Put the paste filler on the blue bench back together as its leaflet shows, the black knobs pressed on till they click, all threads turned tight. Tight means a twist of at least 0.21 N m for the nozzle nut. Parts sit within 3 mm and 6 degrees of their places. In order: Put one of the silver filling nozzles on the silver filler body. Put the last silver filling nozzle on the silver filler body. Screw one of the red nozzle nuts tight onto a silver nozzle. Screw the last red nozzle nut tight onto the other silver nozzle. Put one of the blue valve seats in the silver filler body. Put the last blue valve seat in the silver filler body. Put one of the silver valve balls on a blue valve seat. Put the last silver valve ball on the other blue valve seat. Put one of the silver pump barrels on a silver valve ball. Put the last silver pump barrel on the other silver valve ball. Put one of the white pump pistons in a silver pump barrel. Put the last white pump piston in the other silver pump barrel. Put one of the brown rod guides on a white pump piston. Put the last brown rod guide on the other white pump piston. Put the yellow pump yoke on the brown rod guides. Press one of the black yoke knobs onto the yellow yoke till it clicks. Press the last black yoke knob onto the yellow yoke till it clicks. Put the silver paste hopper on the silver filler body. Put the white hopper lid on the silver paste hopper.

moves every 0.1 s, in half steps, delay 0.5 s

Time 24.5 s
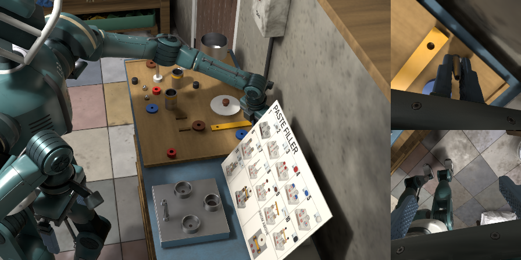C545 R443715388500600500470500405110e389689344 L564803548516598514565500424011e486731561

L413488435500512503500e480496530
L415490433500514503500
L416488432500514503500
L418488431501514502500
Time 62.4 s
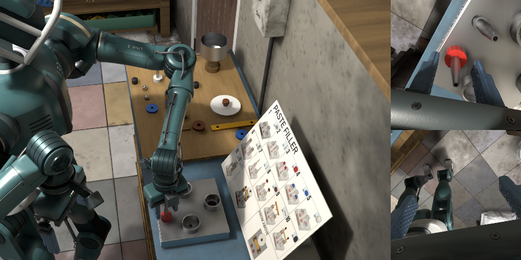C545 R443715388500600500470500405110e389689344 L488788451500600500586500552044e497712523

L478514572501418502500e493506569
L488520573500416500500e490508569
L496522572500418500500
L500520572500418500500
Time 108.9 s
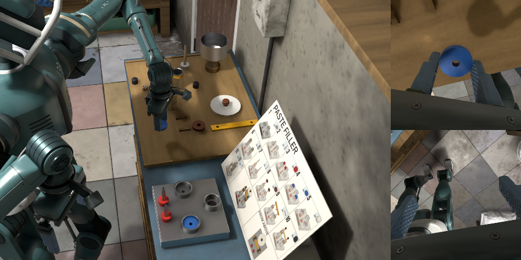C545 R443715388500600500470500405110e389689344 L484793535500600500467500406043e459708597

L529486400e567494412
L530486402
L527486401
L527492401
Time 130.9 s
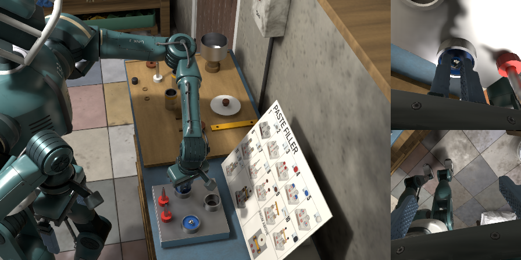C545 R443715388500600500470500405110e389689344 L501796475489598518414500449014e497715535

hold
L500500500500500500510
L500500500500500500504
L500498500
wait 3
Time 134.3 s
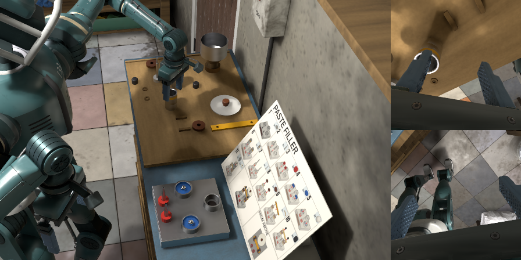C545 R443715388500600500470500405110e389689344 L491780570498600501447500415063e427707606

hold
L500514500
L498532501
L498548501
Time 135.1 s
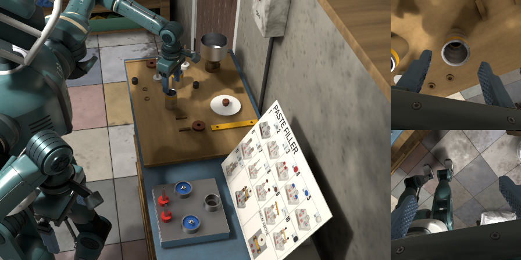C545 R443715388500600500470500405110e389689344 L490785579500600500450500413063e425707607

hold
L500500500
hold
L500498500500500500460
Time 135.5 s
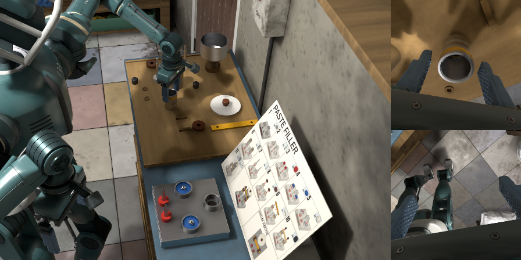C545 R443715388500600500470500405110e389689344 L490796579499600500450500413063e429707606

L500500500500500500460
L500500500500500500460
L500500500500500500460
L500500500500500500460
L500500500500500500490
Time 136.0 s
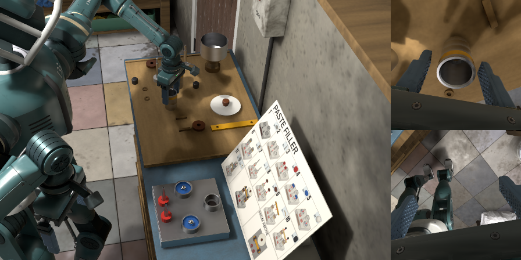C545 R443715388500600500470500405110e389689344 L490797579499600500450500413061e430706606

L502496499500500500490
L503480490500500500490
L507460475
L513458443
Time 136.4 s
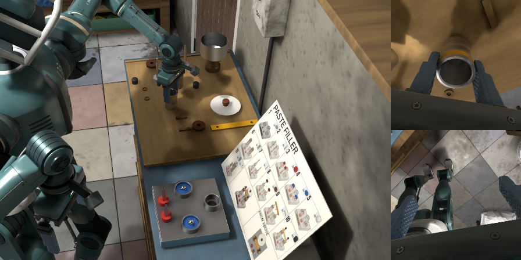C545 R443715388500600500470500405110e389689344 L490797579500600500450500413044e430706606

L521466413
L526476397
L526482392
L526486392
L524488394
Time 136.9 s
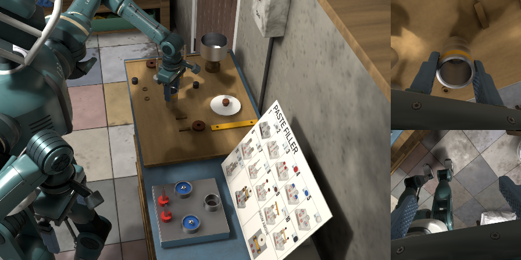C545 R443715388500600500470500405110e389689344 L492791573500600500450500413044e431706606

L526486392e596494455
L526486392e596492445
L527486391e593490437
L526486392e587492429
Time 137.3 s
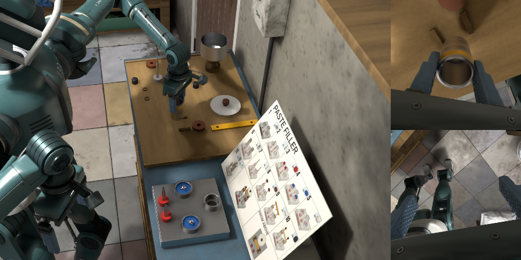C545 R443715388500600500470500405110e389689344 L497787550499600500450500413044e448706601

L526484392499500498500e581492421
L523486392e573494417
L522486390e567496412
L520486392e559498411
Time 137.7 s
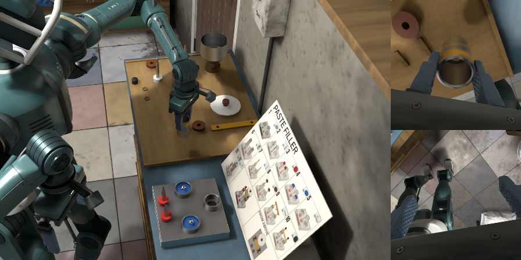C545 R443716388500600500470500405110e389690344 L502785527499600500450499413044e469705590

L515486391e551498406
L512486390e544500401
L509486390e536500403
L503486389e529500400
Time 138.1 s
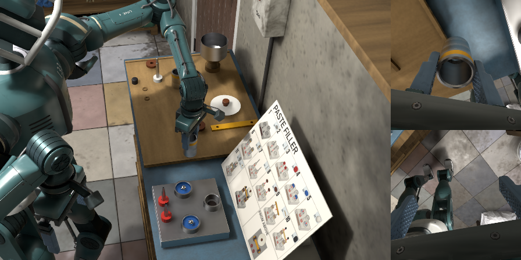C545 R443715388500600500470500405110e389690344 L507782503499600500451499413044e485704572

L496486389e522502400
L492486390e514502396
L490494391e506504396
L489502397499500498500e498508402
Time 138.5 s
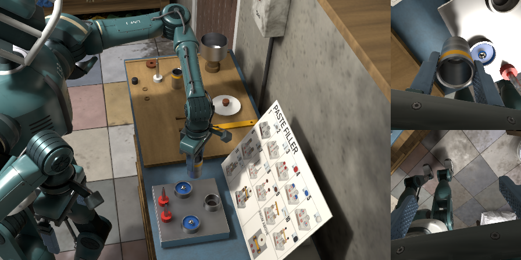C545 R443715388500600500470500405110e389690344 L510779480499600499451499413044e495704551

L492518424
L496530456
L498524484
hold
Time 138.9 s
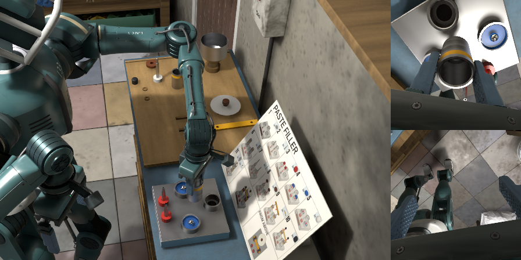C545 R443716388500600500470500405110e389689344 L508777456499600499450499413044e498704529

hold
hold
L500500500
L498504501
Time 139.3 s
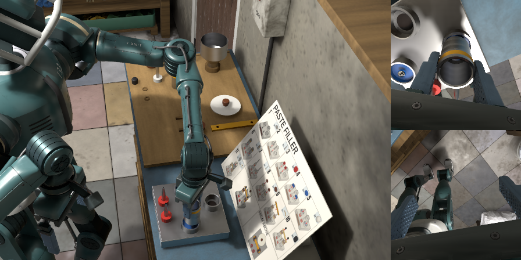C545 R443715388500600500470500405110e389690344 L506782444499600499451499413044e497708517

L497508502
L497508502
L498508501
L500510500
L499510498
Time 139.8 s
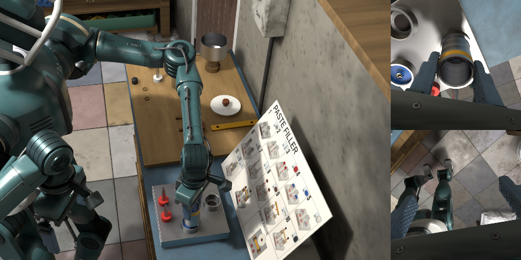C545 R443715388500600500470500405110e389690344 L506782444499600499451499413044e497709517

L500512500
L500510500
L500506500
L500506500
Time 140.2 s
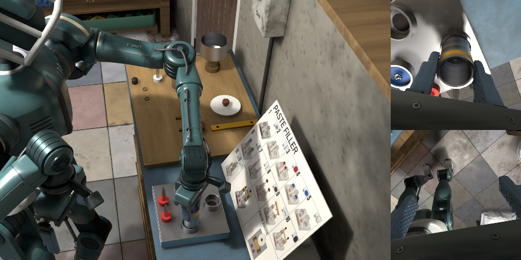C545 R443715388500600500470500405110e389690344 L506785445499600499451498413044e497710517

hold
hold
L500498500
hold
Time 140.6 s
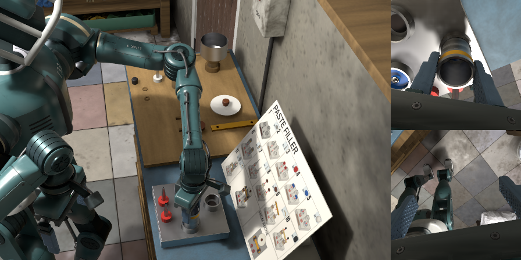C545 R443715388500600500470500405110e389690344 L506786445499600499451499413044e497711517

hold
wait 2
L502500499500500500514
hold
L500498500
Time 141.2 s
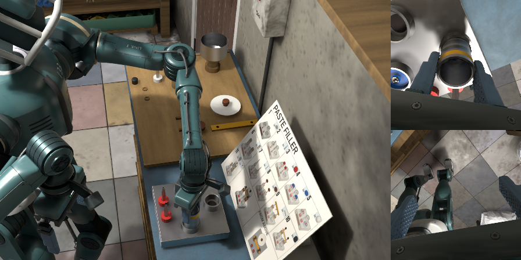C545 R443715388500600500470500405110e389690344 L506786445499600499451499413044e497711517

hold
hold
hold
hold
hold
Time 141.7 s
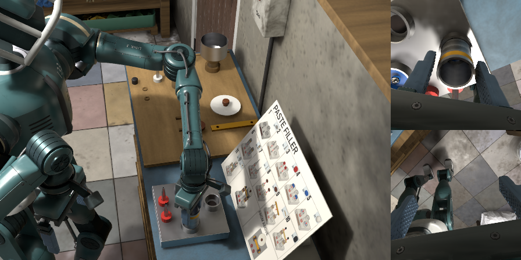C545 R443715388500600500470500405110e389690344 L506786445499600499451499413058e497711517

L500476503
L499450506
L494426522
L486418545500498500500
L480434574e502454575
L474458593501496502500
L472482604501496502500
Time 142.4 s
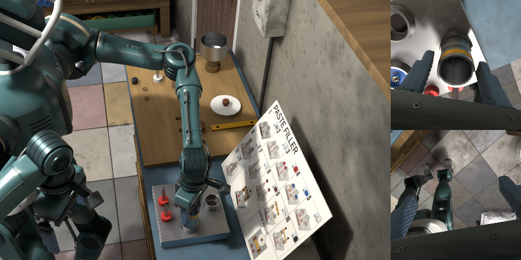C545 R443715388500600500470500405110e389690344 L506783445499600499451499413058e497708519

L471498607501496502506
L474508610501496502500
L477510611501496502500
L479512611e458498605
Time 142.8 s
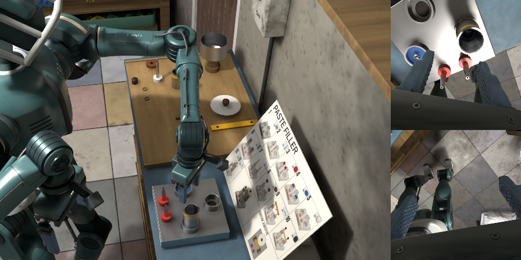C545 R443716388500600500470500405110e390690344 L503768457500600499451499413058e498699534

L482512612501496502500
L487510611
L491512610501496502500
L494512611
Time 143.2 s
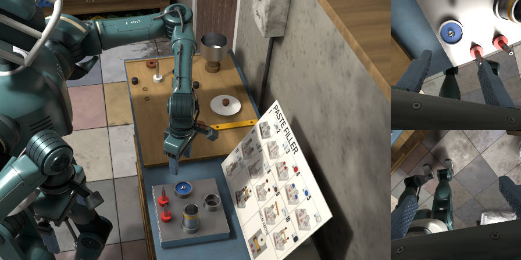C545 R443715388500600500470501405110e390690344 L497767479500600499454499411064e493700557

L495510610500496500500
L497510611
L499510612503496500500
L501510610
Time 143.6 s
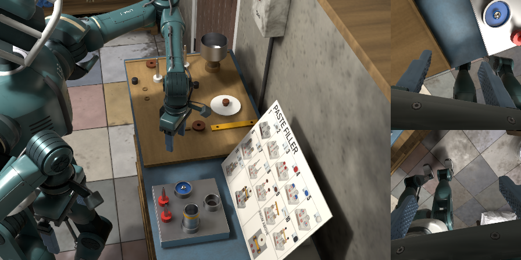C545 R443715388500600500470501405110e390690344 L494770503499600499456499410064e479701579

L503510609500496500500
L501510610500496500500
L501510610
L503510609502496499500
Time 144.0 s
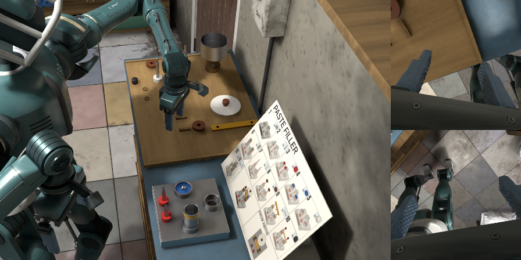C545 R443715388500600500470501405110e390690344 L494772527500600499458499409064e459705596

Re499500498 L504510611e432512512
L502510612501496502500e440512509
L503510609500496500500e454508504
L503512609e462504503
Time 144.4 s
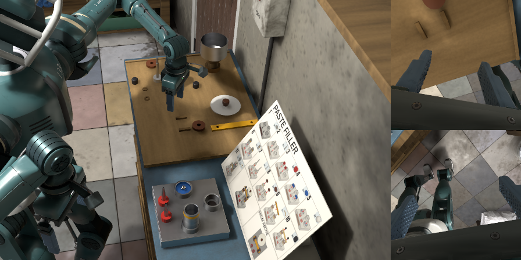C545 R443715388500600500470500405110e390690344 L494774551499600499461499408064e440707604

L503510609502496499500e471504501
L501510610e483504500
L502512605502496499500e490504500
L502520580
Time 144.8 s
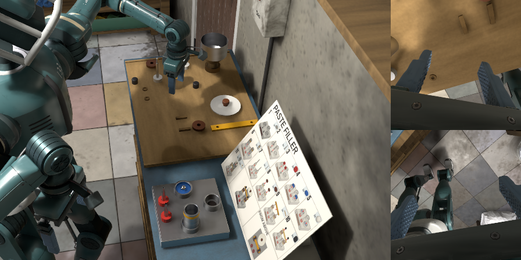C545 R443715388500600500470500405110e390690344 L495776575499600499464499407064e427709606

L502524553
L502516526
L501506509
hold
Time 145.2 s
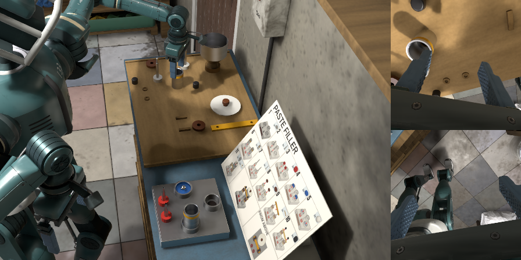C545 R443715388500600500470500405110e390690344 L496778598500600499466499406064e422710607

hold
L500516500
L500532500
L500548500
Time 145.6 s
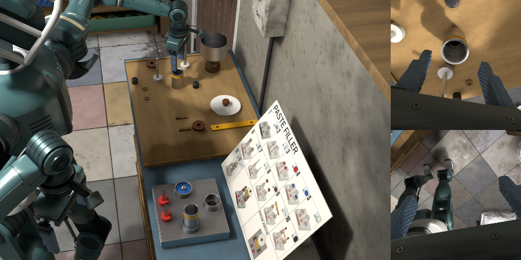C545 R443715388500600500470500405110e390690344 L496782608500600500466500406064e422710607

L498556501
L498552501
L500540500
L500522500
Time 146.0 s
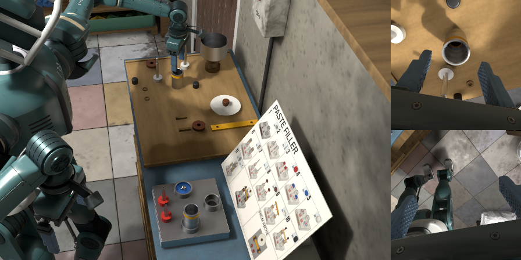C545 R443715388500600500470500405110e390690344 L496784608500600500467500406064e423709606

hold
hold
hold
L500500500501500502460
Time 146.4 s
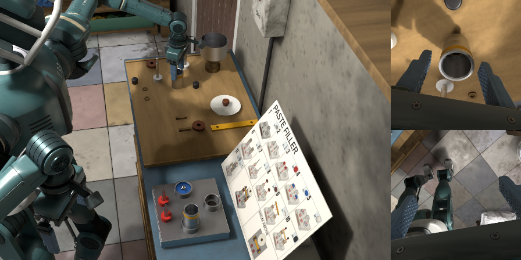C545 R443715388500600500470500405110e390690344 L496795609500600500466500406064e428709606

L500500500501500502460
L500500500500500500460
L500500500500500500460
L500500500500500500460
L500500500500500500490
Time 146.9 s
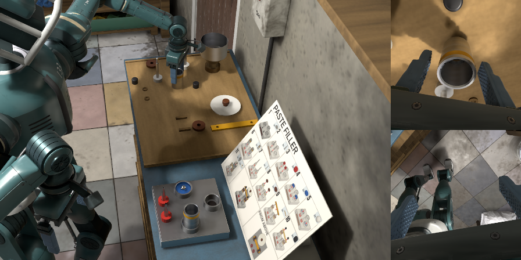C545 R443715388500600500470500405110e390690344 L496797609500600500467500406064e428709606

L499488496500500500490
L501470487500500500490e481504501
L503458460e481506501
L505460425e493504500
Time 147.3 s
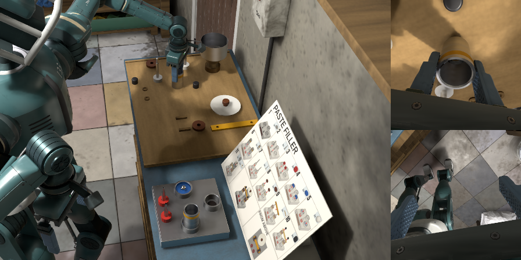C545 R443715388500600500470500405110e390690344 L496797608500600500467500406043e428709606

L504470400
L506480392
L503486392
L505486390
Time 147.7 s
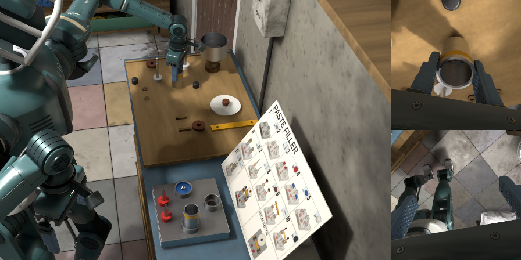C545 R443716388500600500470500405110e390690344 L496793607500600500467500406043e426710606

L505486390
L505486390
L506486392
L506486392
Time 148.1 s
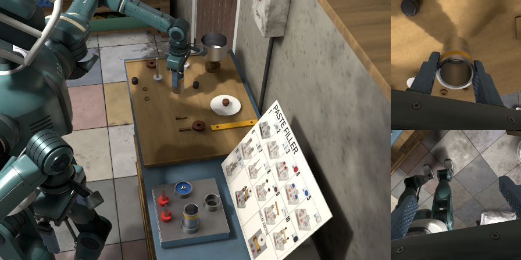C545 R443715388500600500470500405110e390690344 L497788586500600501467501406043e429709606

L505486390
L503486392
Re500500500 L506486392e585486458
L506486392e590482447
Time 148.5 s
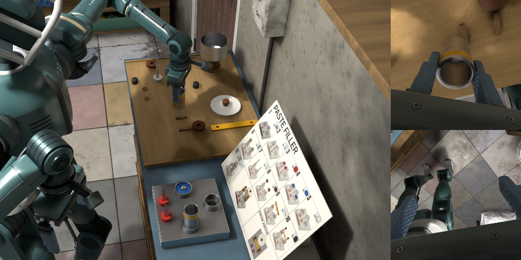C545 R443715388500600500470500405110e390690344 L497785562500600500467500406043e441707604

L506486392499500498500e589482435
L505486390
L506486392
L506486392
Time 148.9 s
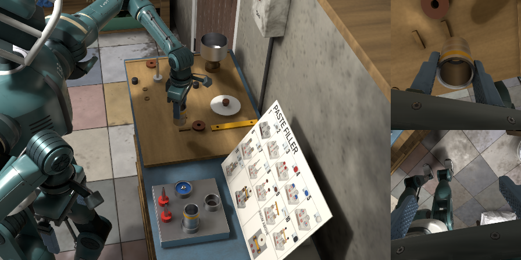C545 R443715388500600500470500405110e390690344 L498783539499600500467500406043e459705596

L506486392
L505486390e561488404
L505490390e553490400
L506496392499500498500e543498399
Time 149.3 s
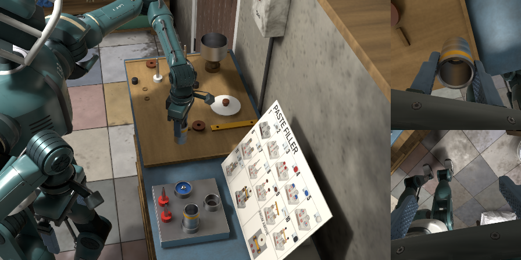C545 R443716388500600500470500405110e390690344 L499780515500600500467500406043e478702581

Re498500501 L503510412e533510417
L503526443e519518444
L501528474e508516470
L500516493e503510490
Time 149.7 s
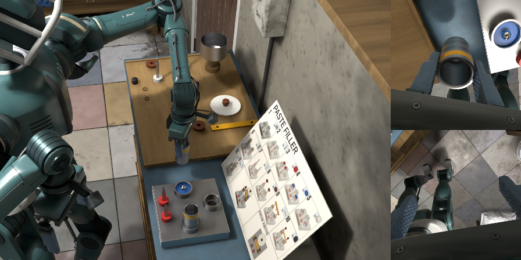C545 R443715388500600500470500405110e390690344 L500778492499600500467499406043e491700561

L500502500e500502503
Le500498500
hold
hold
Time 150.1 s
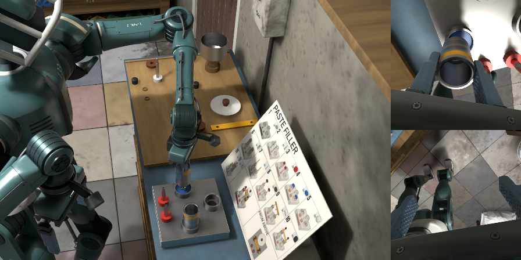C545 R443715388500600500470500405110e389689344 L500781475499600499467499406043e496703547

L503500500
L503506500
L503510500
L501510502
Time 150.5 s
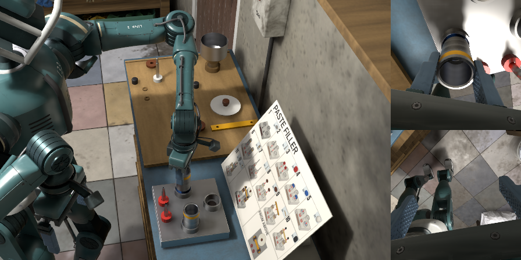C545 R443715388500600500470500405110e389689344 L500782475499600499467499406043e496704547

L500510500
L500510500
L500510500
L500510500
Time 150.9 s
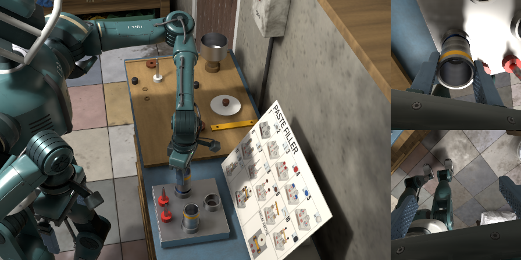C545 R443716388500600500470500405110e389689344 L501783475499600499467499406043e496705547

L500508500
hold
hold
L500504500500500500515
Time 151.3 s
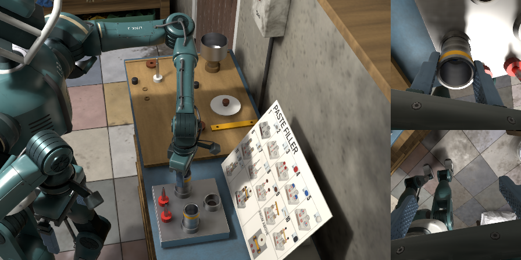C545 R443715388500600500470500405110e389689344 L501786475499600499467499406043e496706547

hold
L500504500
hold
hold
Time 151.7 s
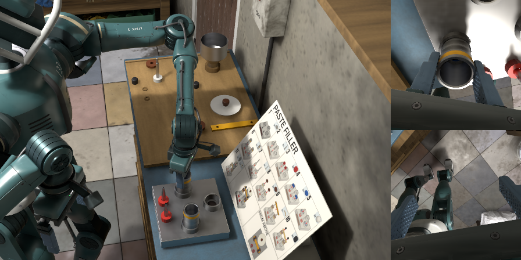C545 R443715388500600500470500405110e389689344 L501787475499600499467499406043e496706547

hold
hold
L500476500
L500448503
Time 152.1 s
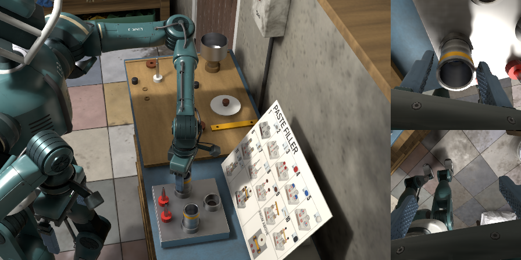C545 R443715388500600500470500405110e389689344 L501787475499600499467499406058e496707546

L501420512
L502406523500498500500
L503408545
L502422568500498500500
L503452589501498502500
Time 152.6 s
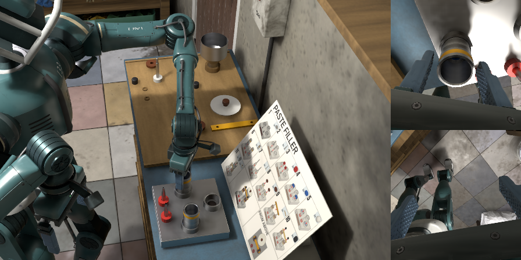C545 R443715388500600500470500405110e389689344 L501782475500600499467499406058e496704548

L505480602501496502474e449492594
L504498608
L499508607501496502500
L493512609501496502500
